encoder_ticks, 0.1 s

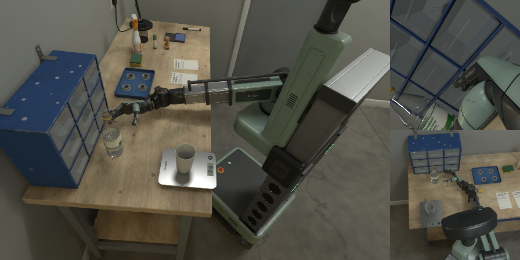R joints -49 79 82 76 103 -41 -17, 381 642 97, -59 81 0, 81 59 0, 87, tips 15 -5 124, 21 96 127, 4 98 125, -13 99 122. Torso joints 580. Camera -266 932 791, 45 -51 -73, -68 -73 10
1493,2946,82,76,3219,1576,1856,87,15,-5,124,21,96,127,4,98,125,-13,99,122,580

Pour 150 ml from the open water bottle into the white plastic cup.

1442,2948,88,82,3240,1625,1840,87,15,-5,124,21,101,125,4,99,125,-13,98,122,580
